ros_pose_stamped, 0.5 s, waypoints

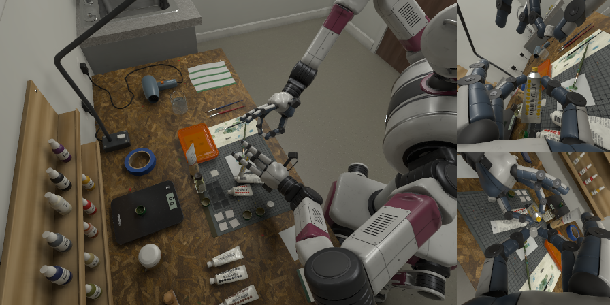R 585 133 169, 22 85 -49, 78 15 61, 10, tips 0 -15 144, 23 82 143, 0 13 146, -23 84 142. L 601 208 134, 91 -42 -2, -27 -55 -79, 22, tips 0 21 145, 23 -78 145, 0 -18 146, -23 -81 144. Camera 439 703 842, 26 -53 -80, -90 -43 -1
right_pose: {position: {x: 0.5850, y: 0.1330, z: 0.1691}, orientation: {x: -0.433, y: -0.746, z: -0.488, w: 0.135}}
right_gripper: {position: 0.0102}
right_thumb: {thumb_x: 0.0000, thumb_y: -0.0151, thumb_z: 0.1444}
right_index: {index_x: 0.0230, index_y: 0.0819, index_z: 0.1432}
right_middle: {middle_x: 0.0000, middle_y: 0.0128, middle_z: 0.1458}
right_ring: {ring_x: -0.0230, ring_y: 0.0844, ring_z: 0.1424}
left_pose: {position: {x: 0.6008, y: 0.2081, z: 0.1344}, orientation: {x: -0.556, y: 0.446, z: -0.681, w: 0.168}}
left_gripper: {position: 0.0215}
left_thumb: {thumb_x: 0.0000, thumb_y: 0.0209, thumb_z: 0.1448}
left_index: {index_x: 0.0230, index_y: -0.0784, index_z: 0.1449}
left_middle: {middle_x: 0.0000, middle_y: -0.0183, middle_z: 0.1461}
left_ring: {ring_x: -0.0230, ring_y: -0.0808, ring_z: 0.1437}

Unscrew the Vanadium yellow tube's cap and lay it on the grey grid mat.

right_pose: {position: {x: 0.5892, y: 0.1194, z: 0.1551}, orientation: {x: -0.507, y: -0.731, z: -0.437, w: 0.133}}
right_gripper: {position: 0.0000}
right_thumb: {thumb_x: 0.0000, thumb_y: -0.0117, thumb_z: 0.1428}
right_index: {index_x: 0.0230, index_y: 0.0818, index_z: 0.1433}
right_middle: {middle_x: 0.0000, middle_y: 0.0072, middle_z: 0.1437}
right_ring: {ring_x: -0.0230, ring_y: 0.0843, ring_z: 0.1425}
left_pose: {position: {x: 0.6145, y: 0.2166, z: 0.1224}, orientation: {x: -0.684, y: 0.313, z: -0.637, w: 0.170}}
left_gripper: {position: 0.0061}
left_thumb: {thumb_x: 0.0000, thumb_y: 0.0078, thumb_z: 0.1399}
left_index: {index_x: 0.0230, index_y: -0.0780, index_z: 0.1456}
left_middle: {middle_x: 0.0000, middle_y: 0.0011, middle_z: 0.1378}
left_ring: {ring_x: -0.0230, ring_y: -0.0778, ring_z: 0.1447}
